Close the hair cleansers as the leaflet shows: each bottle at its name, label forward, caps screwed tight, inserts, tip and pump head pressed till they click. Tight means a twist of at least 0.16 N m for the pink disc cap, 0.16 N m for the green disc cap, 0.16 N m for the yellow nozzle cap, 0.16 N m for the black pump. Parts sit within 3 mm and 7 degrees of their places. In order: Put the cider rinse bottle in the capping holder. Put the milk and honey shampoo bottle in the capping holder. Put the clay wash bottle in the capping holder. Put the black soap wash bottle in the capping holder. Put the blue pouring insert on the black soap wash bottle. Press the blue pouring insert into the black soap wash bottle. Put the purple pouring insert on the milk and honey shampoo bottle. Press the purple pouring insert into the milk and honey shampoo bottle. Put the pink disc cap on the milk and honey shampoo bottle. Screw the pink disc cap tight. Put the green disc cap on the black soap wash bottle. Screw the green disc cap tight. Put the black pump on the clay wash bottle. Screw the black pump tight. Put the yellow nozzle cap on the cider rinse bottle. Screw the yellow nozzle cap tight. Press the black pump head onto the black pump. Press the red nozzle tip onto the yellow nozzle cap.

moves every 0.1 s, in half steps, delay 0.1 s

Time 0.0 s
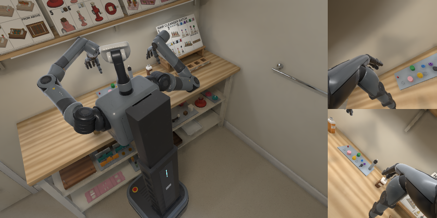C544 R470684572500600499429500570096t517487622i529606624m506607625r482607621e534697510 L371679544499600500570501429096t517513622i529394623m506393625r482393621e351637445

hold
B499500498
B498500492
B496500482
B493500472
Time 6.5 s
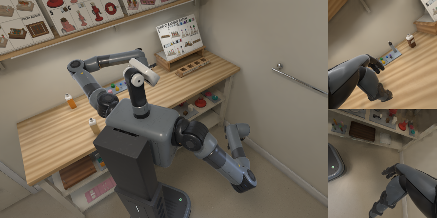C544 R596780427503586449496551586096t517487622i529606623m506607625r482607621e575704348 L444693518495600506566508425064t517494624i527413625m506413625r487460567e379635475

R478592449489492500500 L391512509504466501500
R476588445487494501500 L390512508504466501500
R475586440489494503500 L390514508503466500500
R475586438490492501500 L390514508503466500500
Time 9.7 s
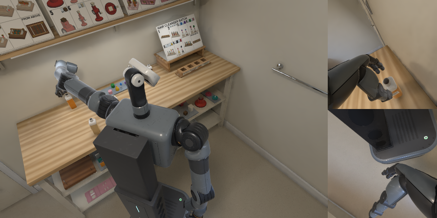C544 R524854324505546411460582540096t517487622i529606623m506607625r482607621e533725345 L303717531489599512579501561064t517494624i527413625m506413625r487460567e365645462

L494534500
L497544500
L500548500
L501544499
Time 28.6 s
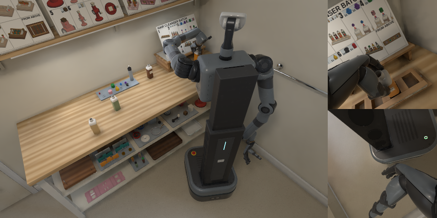C544 R656854455547546425446582516096t517487622i529606623m506607625r482607621e653724478 L561720649514598511556501417039t516483623i526427625m506427624r486457556e502656563

L500510500
L499510499
L499510499
L500508500
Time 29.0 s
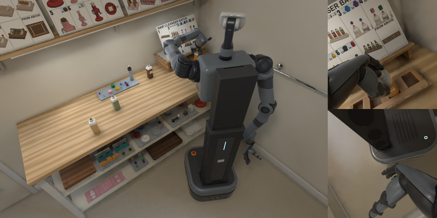C544 R656854455547546425446582516096t517487622i529606623m506607625r482607621e653724478 L561722649514598511557501418040t517483624i526427625m506427624r486457556e502657564

hold
hold
hold
L499506499
L499516499
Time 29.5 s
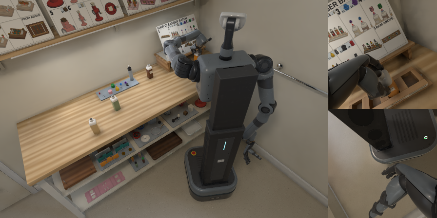C544 R656854455547546425446582516096t517487622i529606623m506607625r482607621e653724478 L561723649514598511557501418040t517483624i526427625m506427624r486457556e502658564

L500522500
L500522500
L500516500
L500508500
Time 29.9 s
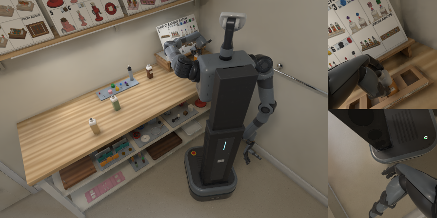C544 R656854455547546425446582516096t517487622i529606623m506607625r482607621e653724478 L561727649514598511557501418040t517483624i526427625m506427624r486457556e503660564

L500502500
hold
hold
Lt502479496i500509498m500511496
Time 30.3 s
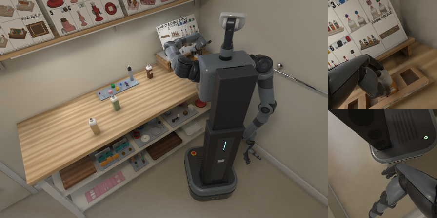C544 R656854455547546425446582516096t517487622i529606623m506607625r482607621e653724478 L561728650514598511557501418041t517484624i526426625m506427624r486457556e503660564

Lt501493499i500503500m500504499
Lt500501500i500499500m500499500
Lt500501500i500499500m500499500
L500500500t500501500i500498500m500498500
L500496500t500502500i500498500m500498500
L500478500t500505500i501494500m500494500r500501502
L499454499t500509500i501489500m500489501r500501505
L496432496t500507500r500501505
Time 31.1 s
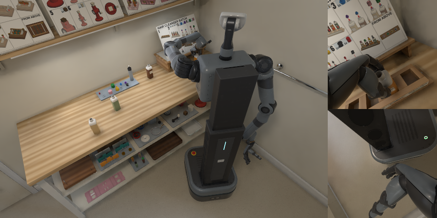C544 R656854455547546425445582516096t517487622i529606623m506607625r482607621e653725478 L561727650514598511557501418048t517487624i526423625m506423624r486457557e503659564

L489424489500498500500m500494500r500501505
L464448466500486500500t500501500r500501505
L437480442500474500500r500501504
L423496427500468500500r500501503
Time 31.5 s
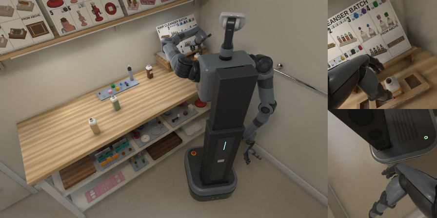C544 R656854455547546425445582516096t517487622i529606623m506607625r482607621e653724478 L558713646514598512560502420064t517494624i527414625m506413625r487459563e497652562

L420500424500466500500
L421502423499466499500
L426502424497466500500
L424502423497466500500
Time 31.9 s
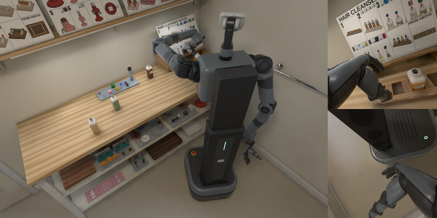C544 R656854455547546425446582516096t517487622i529606623m506607625r482607621e653725478 L541713631512598516577501437064t517494624i527413625m506413624r487460566e483649555

L423502424499466501500e448498459
Re500500500 L421502426499466501500
L421500426497466500500
L423500424497466500500
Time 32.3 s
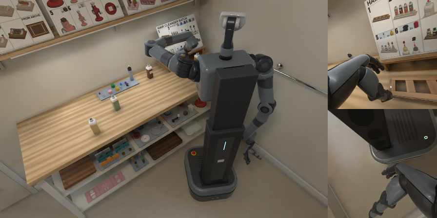C544 R656854455547546425446582516096t517487622i529606623m506607625r482607621e652724478 L524712615507598519591501458064t517494624i527413625m506413624r487460566e471648545

L423498424497466500500
L423500424497466500500
L423500424499466501500
L423502424499466501500
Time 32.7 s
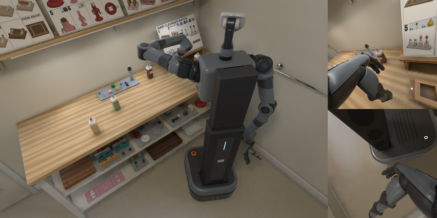C544 R656854455547546425446582516096t517487622i529606623m506607625r482607621e653724478 L507712599503598519598500481064t517494624i527413625m506413624r487460566e461646532

L423502424497466500500
L421502426499466499500
L426500430500468500500
L454500456499480501500
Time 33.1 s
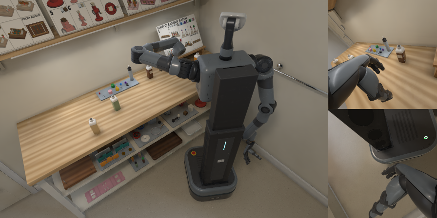C544 R656854455547546425446582516096t517487622i529606623m506607625r482607621e653724478 L490712583499598519600500506064t517494624i527413625m506413624r487460566e454642516

L485500484
hold
hold
hold
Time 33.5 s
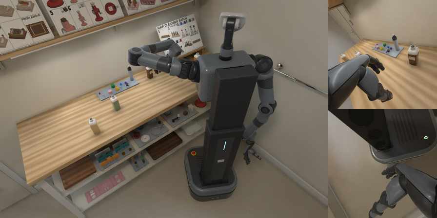C544 R656854455547546425446582516096t517487622i529606623m506607625r482607621e653724478 L484712577496598519599501515064t517494624i527413625m506413624r487460566e452640510

L468500467500486500500
L437500436500472500500
L424498423499466499500
L423498424499466499500
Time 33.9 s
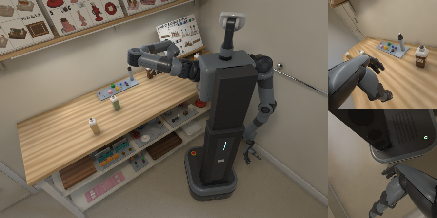C544 R656854455547546425445582516096t517487622i529606623m506607625r482607621e653724478 L478712571495598518597501525064t517494624i527413625m506413624r487460566e452638503

L424498426500468500500
L424498426500468500500
L426498427499466499500
L423498427499466499500e523478429
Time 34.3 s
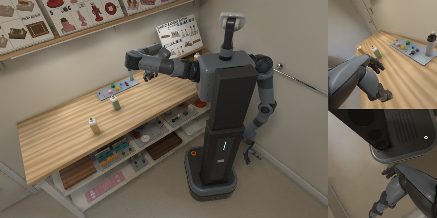C544 R656854455547546425446582516096t517487622i529606623m506607625r482607621e653724478 L461712554491598517588500548064t517494624i527413625m506413624r487460566e453631484

L424498429499468501500
L423498427499466501500
L423498427500466500500
L423498427500466500500
